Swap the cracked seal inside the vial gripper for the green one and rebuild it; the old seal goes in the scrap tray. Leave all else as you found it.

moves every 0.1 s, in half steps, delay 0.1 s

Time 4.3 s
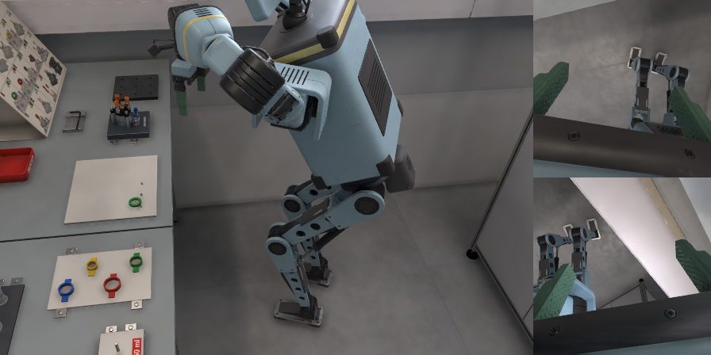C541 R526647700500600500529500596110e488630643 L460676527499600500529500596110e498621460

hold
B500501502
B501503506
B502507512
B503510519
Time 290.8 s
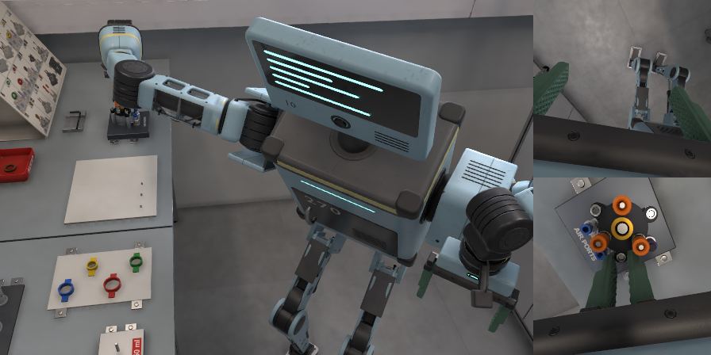C541 R402718585500598479400500499014e425662522 L586676372500600499416500554110e661621391

R504500501502572501500
R506500499502612501500
R504500498500618500500
R504502498500618500500e495482465
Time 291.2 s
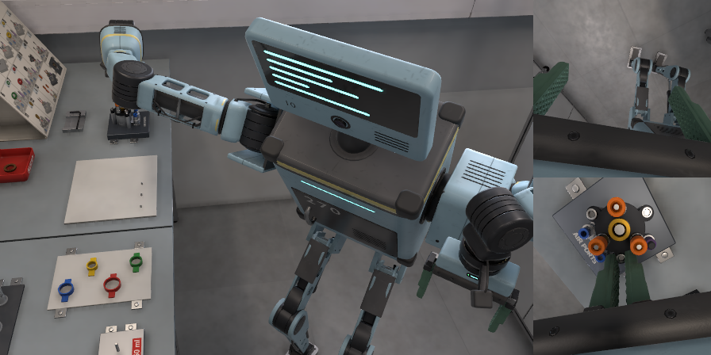C541 R402718585494598481404500529009e425661520 L586676372500600499416500554110e660621391

R504502498500602500514
R503502500498520499505
R499500502498432499500
R496500502498388499500
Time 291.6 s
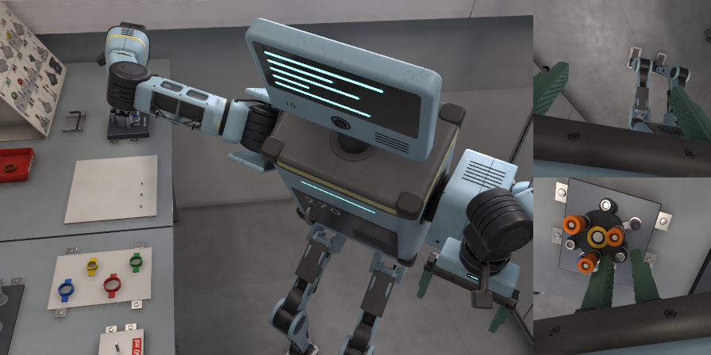C541 R403718585484598487437500577020e424659515 L586676372500600499416500554110e660622391

R496500502500380500500
R496500499500382500500
R496500499500398500486
R500500500500476500500
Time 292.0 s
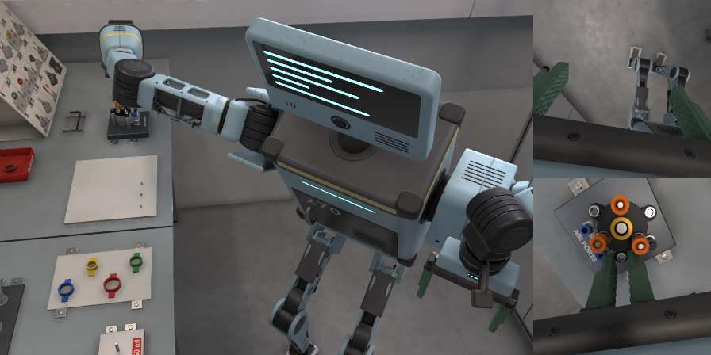C541 R402718585500598479400500502014e425661522 L586676372500600499416500554110e661622391

R503500500500560500500
R504500501500600500500
R504500498499608502500
R504500498500608500500
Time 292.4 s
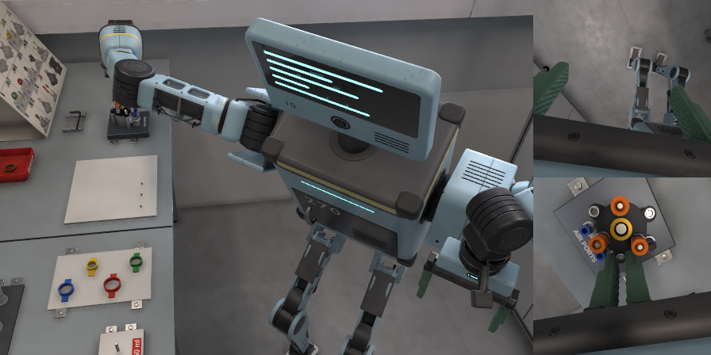C541 R402718585495598480403500523009e425661521 L586676372500600499416500554110e660622391

R505500497500600500514
R503500497500562500505
R501500498498522499500
hold
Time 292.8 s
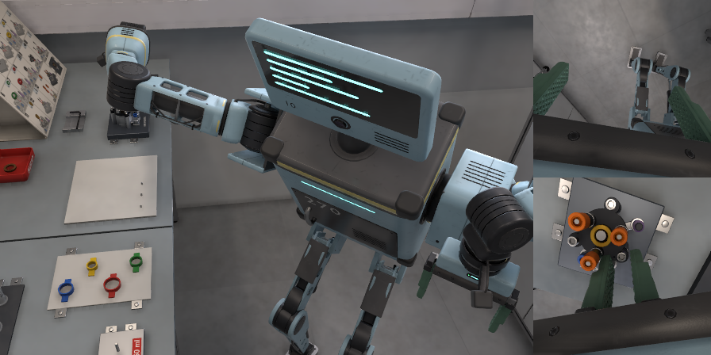C541 R403718585483598488439499579020e424659514 L586676372500600499416500554110e660622391

R500500500500494500500
R497500500500460500500
R496500502500424500500
R496500505501408498500
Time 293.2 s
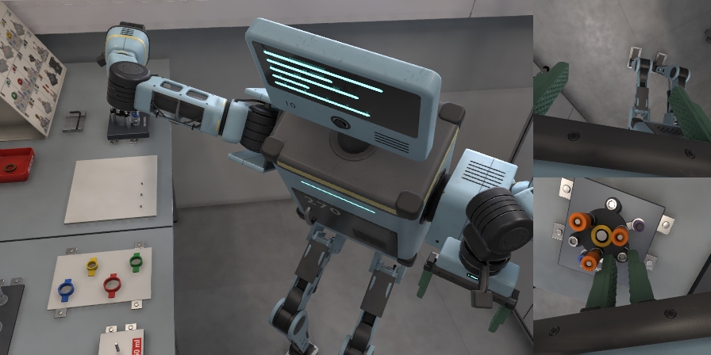C541 R402718584485598486430500572014e424659515 L586676372500600499416500554110e660622391

R497500503501404498500
R497500500500404500500
R497500500500410500486
R497500500500444500500
